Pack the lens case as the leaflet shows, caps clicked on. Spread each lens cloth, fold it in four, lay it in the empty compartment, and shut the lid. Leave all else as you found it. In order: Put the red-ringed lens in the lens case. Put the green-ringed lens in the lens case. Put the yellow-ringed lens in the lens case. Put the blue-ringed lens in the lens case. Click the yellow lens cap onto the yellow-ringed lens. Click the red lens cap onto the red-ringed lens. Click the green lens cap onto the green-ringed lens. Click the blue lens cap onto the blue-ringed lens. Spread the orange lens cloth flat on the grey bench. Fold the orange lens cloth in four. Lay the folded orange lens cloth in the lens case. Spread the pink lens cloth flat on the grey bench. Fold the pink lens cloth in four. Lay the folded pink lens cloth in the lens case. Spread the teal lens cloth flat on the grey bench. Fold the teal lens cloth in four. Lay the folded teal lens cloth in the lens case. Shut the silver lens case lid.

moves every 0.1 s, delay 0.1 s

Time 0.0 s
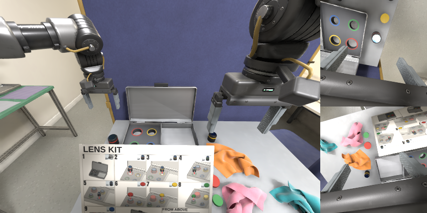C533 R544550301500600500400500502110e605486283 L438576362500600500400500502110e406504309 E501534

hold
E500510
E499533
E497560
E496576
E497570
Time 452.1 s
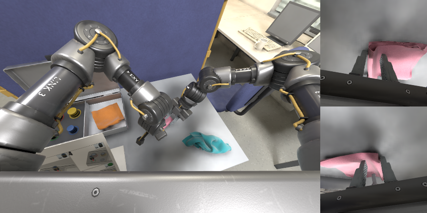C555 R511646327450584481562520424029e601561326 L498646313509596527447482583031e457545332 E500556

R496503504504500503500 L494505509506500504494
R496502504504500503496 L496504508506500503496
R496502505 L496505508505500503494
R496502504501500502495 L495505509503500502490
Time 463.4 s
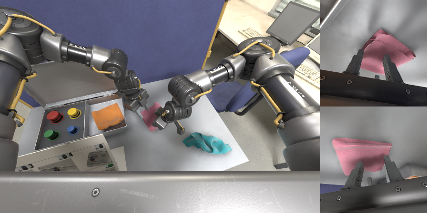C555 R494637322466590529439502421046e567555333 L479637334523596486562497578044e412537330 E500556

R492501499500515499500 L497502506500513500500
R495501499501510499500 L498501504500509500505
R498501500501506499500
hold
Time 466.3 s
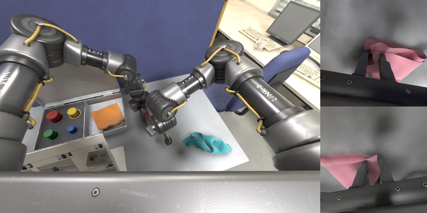C555 R490646319477591534429508430023e549558331 L481646335516597480579499561023e421542333 E500556

R503500503 L503501503
R503500502500500500494 L503501502500500500495e504497501
R503500503 L503500502
R503500503500500500495 L503501502501500500495
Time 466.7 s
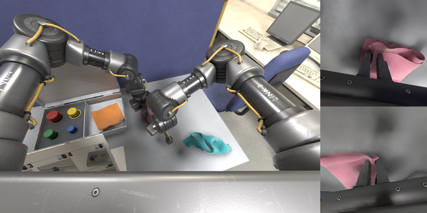C555 R491646320477591534429509430012e551558332 L482646336517597480579499561013e423542333 E500556

R503500503 L503501502
R502500503 L502500502
R502499503 L502499503
R502498502 L503499503
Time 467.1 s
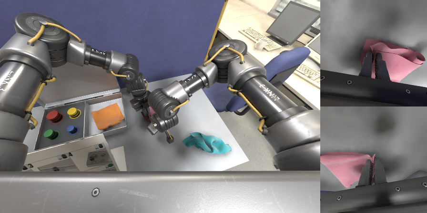C555 R492646321477591535429509430006e552557332 L483646337517597481579498561008e424542333 E500556

R502498501 L502498502500500500495
R501498500500500500495 L501497500
R501496500 L500495500
R501493501 L501493501
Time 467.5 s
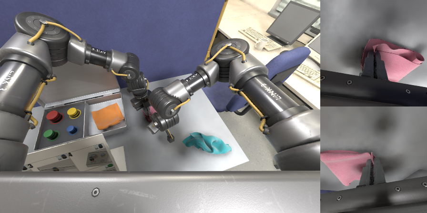C555 R493645322477591535429509430003e552557332 L484645337517597481579498561003e424542333 E500556

R502490502 L502490502
R503488502 L503488503
R504486502e502483502 L504486503
R504486502e500478502 L504486502
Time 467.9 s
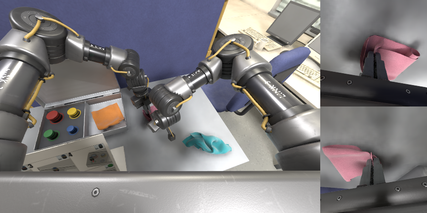C555 R494640322477591535429509430003e553552332 L485641338517597481579498561003e424538333 E500556

R503489502e499480501 L503489502
R502492502e498484501 L501492501
R501496501e498489500 L500496501
Re500496500
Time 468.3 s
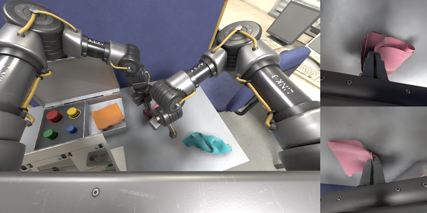C555 R495637323477591535429509430003e553546332 L485637339517597481579498561003e425536332 E500556

hold
hold
hold
L500499499500500500519
L497499497500501499500
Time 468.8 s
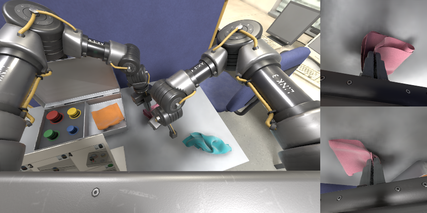C555 R495637323477591534429509430003e553546332 L485637339517597481579498561003e425536332 E500556

L493498494501502498537
L491499493
L491499493501501500529
L492500494500500500500
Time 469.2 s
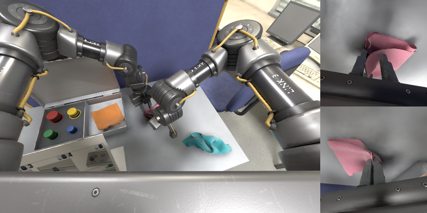C555 R495637323477591534429509430003e553546332 L483637337518597482580496560037e421536332 E500556

L493501495
L496505497
L498509499
L500513500
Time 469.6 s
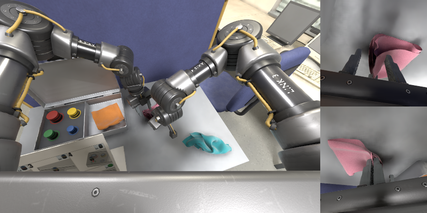C555 R495637323477591535429509430003e553546332 L481638335518597482580496560052e418537332 E500556

L501514500
L502513500501500499500
L502512500502500498500
L501510500
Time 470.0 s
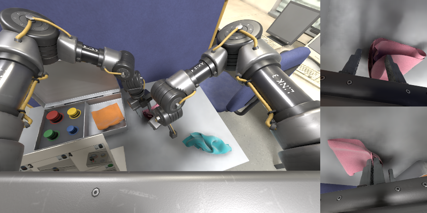C555 R495637323477591534429509430003e553545332 L481643335518597482580496559052e419540332 E500556

L500509500
L500506500
L501505500500500500495
L502502500
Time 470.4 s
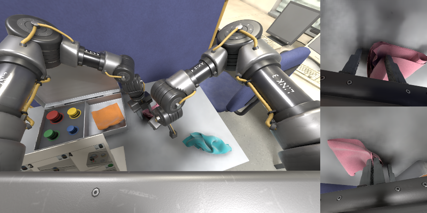C555 R495637323477591534429509430003e553545332 L481646335520597483580494559052e419543332 E500556

L503501501500500499489
L503500502
L503500502501500499495
L503500502501500499500
